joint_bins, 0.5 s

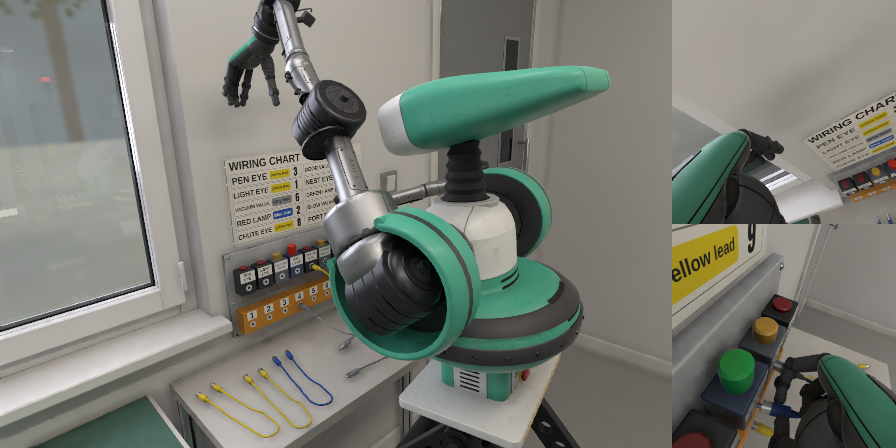R joints 104 64 -112 101 -121 88 -31, 523 -403 195, 38 7 -92, -18 -97 -14, 2, tips 18 34 107, 27 57 109, 7 45 62, -10 43 56, -22 42 51. L joints 142 -16 -84 11 -91 100 -153, 514 -21 690, 3 0 -100, -100 0 -3, 96, tips 15 12 123, 21 -106 124, 4 -106 125, -13 -107 122, -28 -104 102. Torso joints 319. Base. Camera -227 648 666, 60 -75 -27, -79 -61 -5

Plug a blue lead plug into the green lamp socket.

127 127 128 124 129 128 127 0 129 131 126 128 126 126 128 128 128 128 128 128 128 128 128 128 128 128 129 128 128 129 255 128 128 128 128 128 128 128 128 128 128 128 128 128 128 128 128 128 128 128
